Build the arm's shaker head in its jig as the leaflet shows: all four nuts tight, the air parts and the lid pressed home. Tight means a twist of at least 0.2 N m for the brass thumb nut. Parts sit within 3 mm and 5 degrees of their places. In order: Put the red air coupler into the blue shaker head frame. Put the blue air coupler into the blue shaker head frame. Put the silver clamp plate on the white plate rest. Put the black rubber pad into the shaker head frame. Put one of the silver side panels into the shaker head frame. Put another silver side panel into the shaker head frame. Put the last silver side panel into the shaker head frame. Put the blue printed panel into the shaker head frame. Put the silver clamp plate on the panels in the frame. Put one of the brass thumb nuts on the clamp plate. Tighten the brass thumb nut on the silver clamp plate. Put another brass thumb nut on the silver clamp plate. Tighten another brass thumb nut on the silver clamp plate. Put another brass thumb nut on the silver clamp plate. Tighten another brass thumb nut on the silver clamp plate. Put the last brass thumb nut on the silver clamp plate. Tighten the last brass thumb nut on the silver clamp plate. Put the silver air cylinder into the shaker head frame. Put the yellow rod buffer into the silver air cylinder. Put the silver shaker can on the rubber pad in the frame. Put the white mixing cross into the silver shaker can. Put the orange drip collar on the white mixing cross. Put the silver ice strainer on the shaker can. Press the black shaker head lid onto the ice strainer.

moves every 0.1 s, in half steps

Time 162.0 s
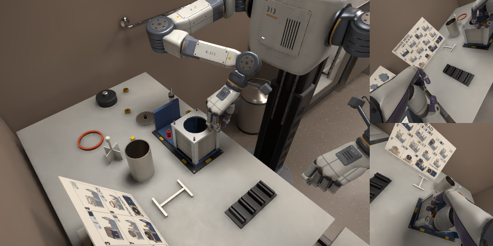C545 R525660401500600497413499450013t515533624i524559625m510564627r490540566l479539560e477609463 L579646336500600501597500524020t517477606i517428608m506456574r490460566l478461559e682592360

Rt500504500i500495500m496492499
Rt500505500i500495500m496490499
Rt500505500i500494500m496490498
Rt500505500m496489498
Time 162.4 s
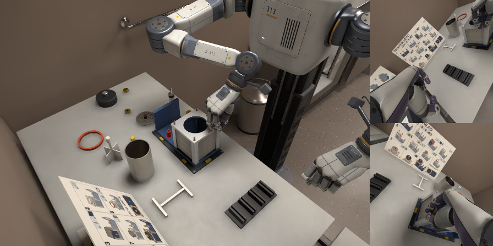C545 R524660401500600496413498450005t515538625i524553626m511562628r490540566l479539560e477609463 L579646336500600501597500524020t517477606i517428608m506456574r490460566l478461559e682592360

Rt500505500m496488498
Rt500504499i499497499m496490497l500500499
Rt501512495i498493497m495486494r500500498l500500498e497498505
Rt502521491i497489495m494481491r500500497l501500497e496490503
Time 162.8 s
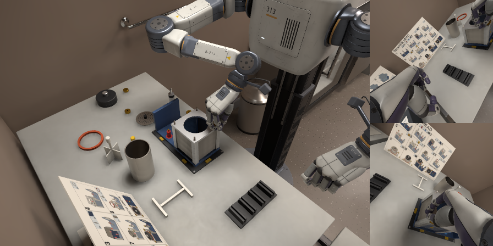C545 R524660401500600496413498451000t515544623i524550625m510560628r490540565l478539559e476608463 L579646336500600501597500524020t517477606i517428608m506456574r490460566l478461559e682592360

Rt502513495i498493497m495485493r500500497l501501497e496482501
Rt501501500i499498499m497491496r500500497
Rt502499501m498494498r500500497l500500498e494482503
Rt502499500i500499500m498495498r500500497l500500498
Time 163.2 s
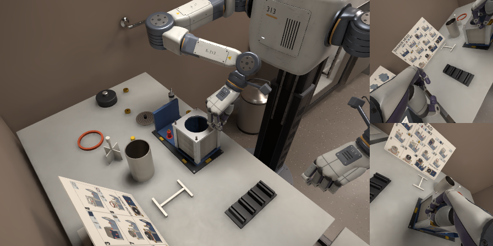C545 R524660401500600496413499451000t514545623i524551625m509556627r490540561l479540556e476605462 L579646336500600501597500524020t517477606i517428608m506456574r490460566l478461559e682592360

Rr500501498e496488503
R484514525508506501500
R484514525508516501500m497494498r500501500e506486489
R484512525508528501500e509476480
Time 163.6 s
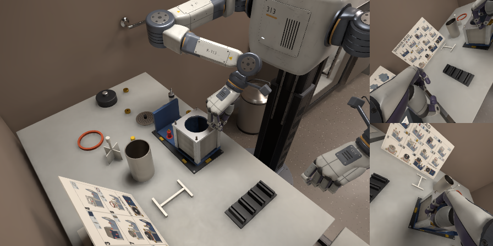C545 R524660401500600497410499455000t514544623i524551626m509556627r490541560l479540555e477602460 L579646336500600501597500524020t517477606i517428608m506456574r490460566l478461559e682592360

R484514525508536501500i499498499e516476473
R482514527508540501500e516480475
R485514529508540501500i499498499e516478475
R485514529508538499500e516474477
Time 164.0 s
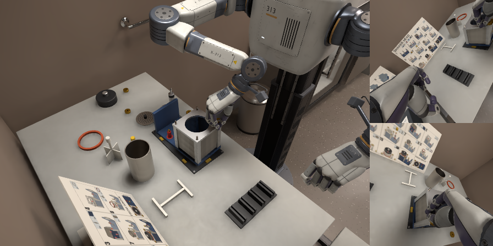C545 R523661402499600498403499477000t514543623i524550625m507551624r490541560l479540555e480597455 L579646336500600501597500524020t517477606i517428608m506456574r490460566l478461559e682591360

R493512517504536497500t502507498i499495498m499497499r500500501e520478474
R499512516506536499500t502516494i497490496m499493497e516480477
R502512514506536499500t503525488i496486494m499489494r500501498l500501499e519480479
R502512514504536499500l500501498e519480479
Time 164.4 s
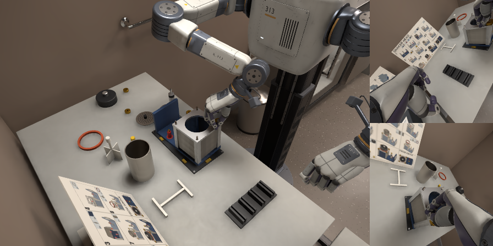C545 R522661403499600499400499504000t515546623i525548625m508552624r490542560l478541554e484591450 L579646337500600500597500524020t517477606i517428608m506456574r490460566l478461559e682592360

R504512513504536497500t503522489e521478478
R504512511504532497500r500501497l500501498e519478481
R504512511504520497500l500501498e512488488
hold
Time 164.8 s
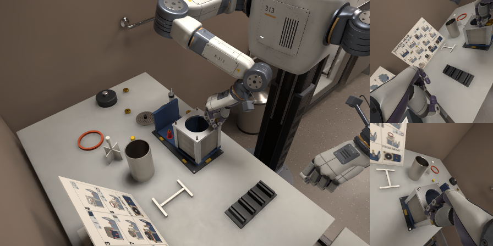C545 R521661403499600499403499522000t516546623i525547624m509552624r490543556l478542551e487586447 L579646337500600500597500524020t517477606i517428608m506456574r490460566l478461559e682591360

Ri495490496
R506512511
hold
Rt502518492i495493497m496490496
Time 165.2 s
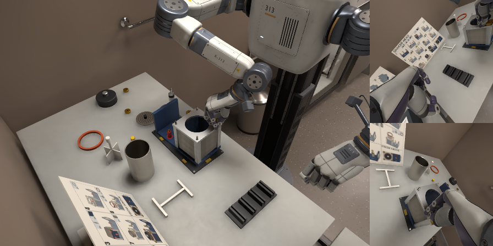C545 R521661403499600499403499522000t515546623i525546624m509552624r490543556l478542551e487586447 L578646337500600500597500524020t517477606i517428608m506456574r490460566l478461559e682591360

Rt501501498i498504500m497501499r500499502l500500502
Rt500482502i499520502m500514501r500498507l501497505
Rt501476502i501526502m500517501r500498505l501497507
Ri501527500m500519501
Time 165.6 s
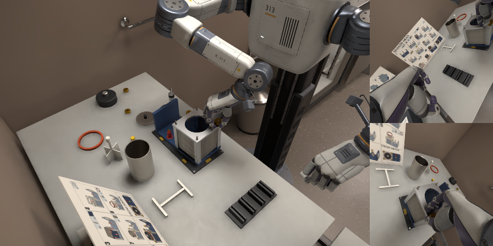C545 R522661404499600499403499522011t515533624i523555625m507564625r490541561l479539556e487586447 L579645337500600500597500524020t517477606i517428608m506456574r490460566l478461559e682591360

R501512506t500486500i501522498m499510500r500500502l500500504
Rt500495499i500519498m500507500l500500502
Rt500499500i500514499m500504501r500500502
Ri500503501m500505502r500500502
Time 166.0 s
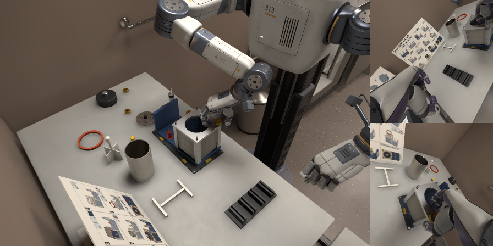C545 R522661404499600500403499523040t515521624i524581623m506570623r490541564l479539559e487587447 L579645337500600500597500524020t517477606i517428608m506456574r490460566l478461559e682591360

Ri500494502m500506503
Ri500491502m501507504r500500502
R500506500502500498500
Rm501507504
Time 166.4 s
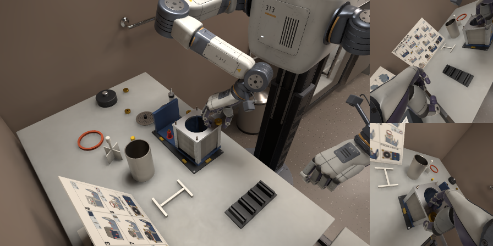C545 R522661404499600500403499523036t515521625i524573625m506571624r490541566l479539559e487587446 L579645337500600500597500524020t517477606i517428608m506456574r490460566l478461559e682591360

Rm500508504
hold
Rm500509504
hold
Ri500499500
R498504500m501510503
R498496500
R498486500
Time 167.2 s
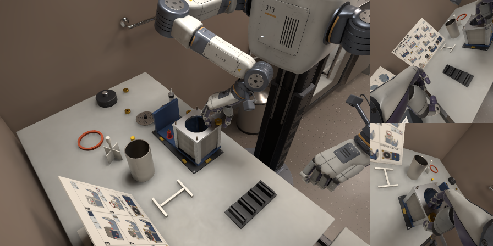C545 R522660404499600500403499523038t515521625i524572625m507576627r490541566l479539559e487586446 L579645337500600500597500524020t517477606i517428608m506456574r490460566l478461559e682591360

R500480502m500503501e501472504
R502482502m500495498e502472502
R502490502m499493498e504482499
Rm500494498
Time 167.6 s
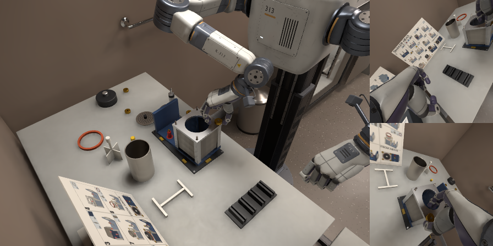C545 R522657404500600500403500523038t515521625i524572625m507576626r490541566l479539559e488582447 L579645337500600500597500524020t517477606i517428608m506456574r490460566l478461559e682592360

hold
hold
R500480500t500506500i500494500m500494500
R502464500500494500500t500503500i500499500m500498500e505458505
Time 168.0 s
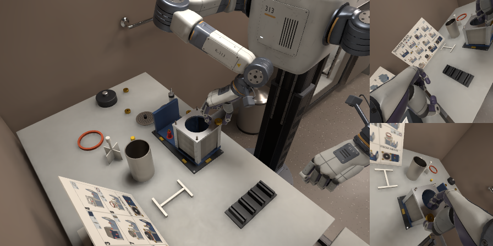C545 R522656404500600500403500523034t515522625i524571625m507572625r490541566l479539559e488581447 L578645337500600500597500524020t517477606i517428608m506456574r490460566l478461559e682592360

R507468503502474498500t501511498i500495499m499495498r500500498l500500499e508440509
R511486506506452497500t500505500i500495500m500494500r499500500l501500500
R516498509508432497500i500496500m500495500
R518502509510422496500t499501501i500497501m500497501r500500501l500500501e478496526
